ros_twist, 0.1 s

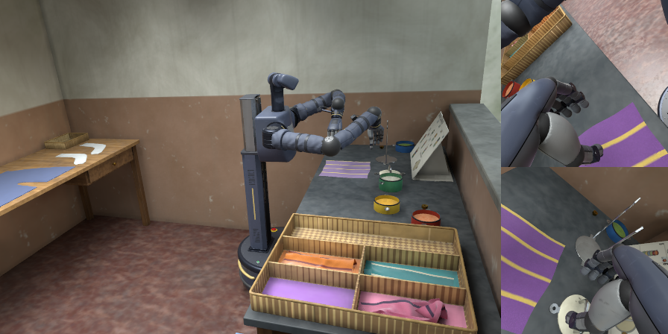R 558 -7 951, 0 1 -100, 8 100 1, 56, tips 15 11 125, 21 82 125, 4 82 125, -13 83 121, -28 84 109. L 344 5 954, 0 -2 -100, 9 100 -2, 56, tips 15 -11 124, 21 -82 125, 4 -82 125, -13 -83 122, -28 -84 109. Base. Camera 597 -2143 1630, -31 89 -34, 95 30 -8

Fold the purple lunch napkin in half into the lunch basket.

right_twist: {linear: {x: -0.045, y: 0.082, z: -0.142}, angular: {x: 0.01, y: -0.01, z: 0.07}}
right_gripper: {position: 0.056}
right_thumb: {thumb_x: 0.000, thumb_y: 0.000, thumb_z: 0.000}
right_index: {index_x: 0.000, index_y: 0.000, index_z: 0.000}
right_middle: {middle_x: 0.000, middle_y: 0.000, middle_z: 0.000}
right_ring: {ring_x: 0.000, ring_y: 0.000, ring_z: 0.000}
right_little: {little_x: 0.000, little_y: 0.000, little_z: 0.000}
left_twist: {linear: {x: -0.043, y: 0.060, z: -0.143}, angular: {x: 0.01, y: -0.01, z: 0.07}}
left_gripper: {position: 0.056}
left_thumb: {thumb_x: 0.000, thumb_y: 0.000, thumb_z: 0.000}
left_index: {index_x: 0.000, index_y: 0.000, index_z: 0.000}
left_middle: {middle_x: 0.000, middle_y: 0.000, middle_z: 0.000}
left_ring: {ring_x: 0.000, ring_y: 0.000, ring_z: 0.000}
left_little: {little_x: 0.000, little_y: 0.000, little_z: 0.000}
cmd_vel: {linear: {x: 0.000, y: 0.000}, angular: {z: 0.00}}
